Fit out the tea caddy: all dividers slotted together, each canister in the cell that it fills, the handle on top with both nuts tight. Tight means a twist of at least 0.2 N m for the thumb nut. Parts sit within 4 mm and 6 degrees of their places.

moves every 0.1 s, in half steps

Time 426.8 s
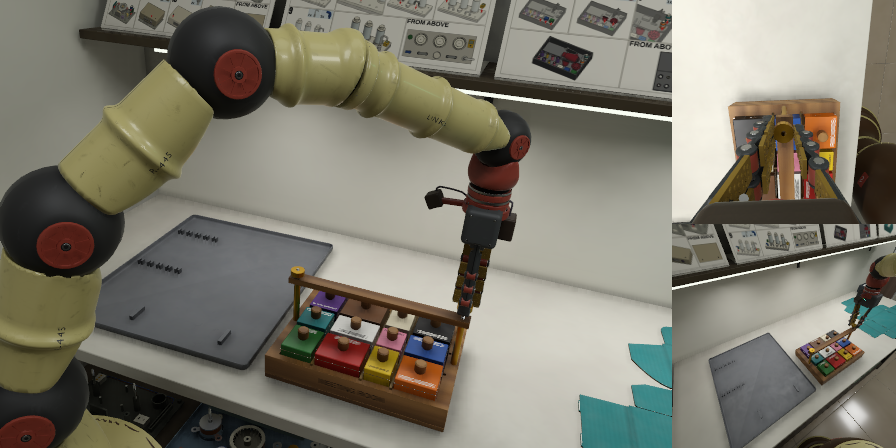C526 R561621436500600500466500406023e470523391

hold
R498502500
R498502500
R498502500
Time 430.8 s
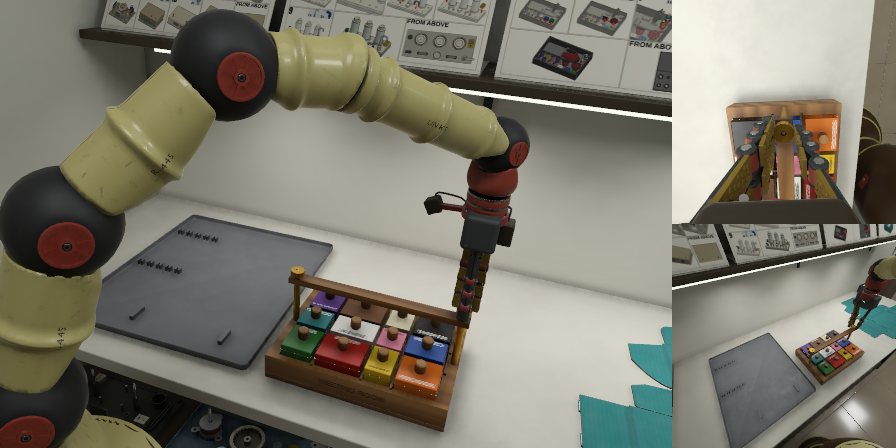C526 R561624436500600500466500406023e471524391

R498496500502516498500
R498496500500528500500
R498496500500534500500
R498496500500534500500
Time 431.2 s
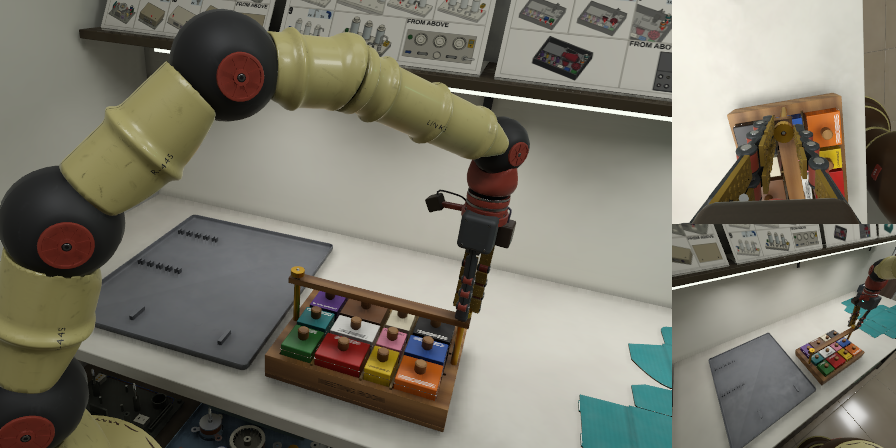C526 R561624436500600500451500413023e471524391

R498496500500534500500
R498496500500532500500
R498496500500532500500
R498496500500534500500
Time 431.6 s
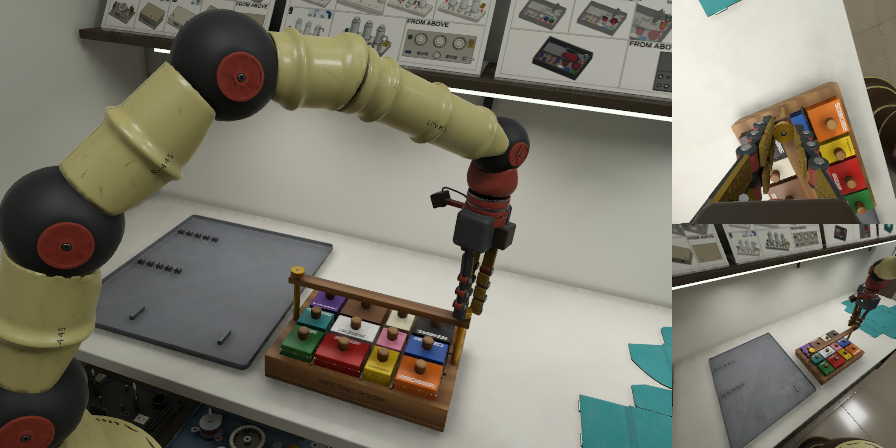C526 R561624436500600500433500426023e471524391

R498496500500534500500
R498496500500534500500
R498496500500532500500
R498496500500532500500
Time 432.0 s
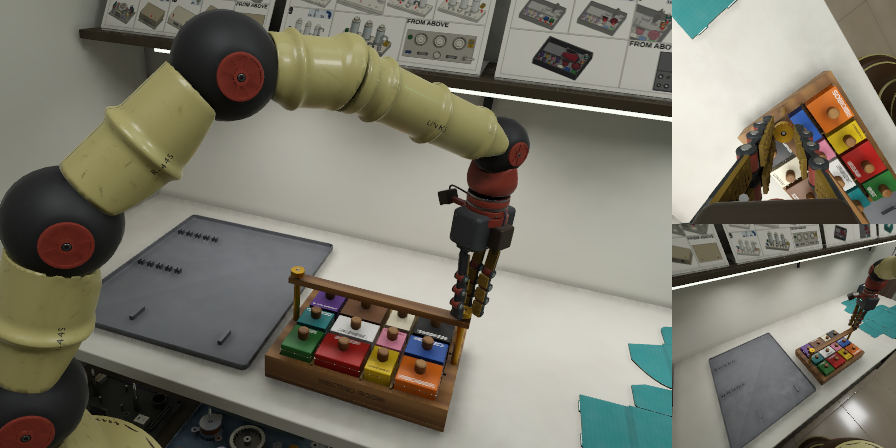C526 R561624436500600500417500444023e471524391

R498496500500534500500
R498496500500534500500
R498496500500534500500
R498496500500534500500
